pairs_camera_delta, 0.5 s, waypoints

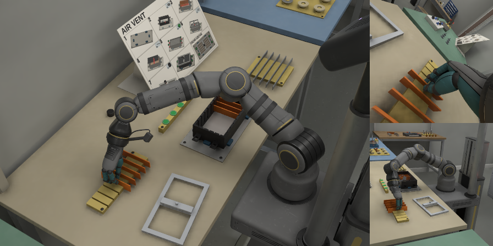R -205 165 1290, 2 71 71, -51 62 -60, 1, tips 13 32 105, 20 45 105, 5 45 106. Base. Camera 1922, -2 -70 -71

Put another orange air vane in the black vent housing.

position x=+0 y=-12 z=-11 rotation rx=-0.1 ry=-0.1 rz=-0.1 grip=-1 thumb thumb_x=+0 thumb_y=+4 thumb_z=-2 index index_x=+0 index_y=-1 index_z=+0 middle middle_x=+0 middle_y=-4 middle_z=-2 | base forward=+0 left=+0 turn_left=+0.0
